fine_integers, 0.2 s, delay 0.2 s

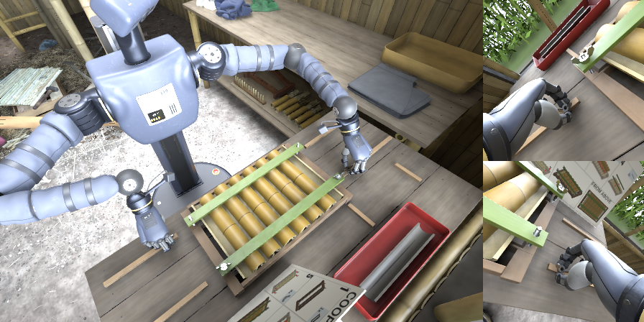R 440 -180 803, 0 0 -100, 100 -8 0, 16, tips 15 31 125, 23 61 126, 6 63 125, -10 40 66, -22 39 60. L 571 470 803, 0 0 -100, -100 7 0, 17, tips 15 -31 124, 24 -64 126, 6 -63 125, -10 -40 66, -21 -39 59. Base. Camera 840 -104 1552, -55 29 -79, 54 84 -7
44026,-18002,80303,-23075,-21278,22,1597,1507,3116,12453,2344,6138,12576,593,6288,12549,-971,3998,6619,-2169,3919,5955,57144,46952,80318,-21417,22963,75,1714,1534,-3113,12447,2407,-6367,12592,601,-6287,12512,-967,-4030,6600,-2130,-3890,5932,0,0,0

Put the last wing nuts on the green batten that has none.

44013,-18002,80331,-23071,-21281,25,0,1534,3759,12300,2330,5557,12482,597,5867,12446,-977,3997,6555,-2155,3921,5964,57113,46950,80298,-21420,22969,83,1008,1531,-3518,12448,2319,-5919,12511,605,-5912,12508,-968,-4031,6610,-2109,-3893,5940,-7,2,0
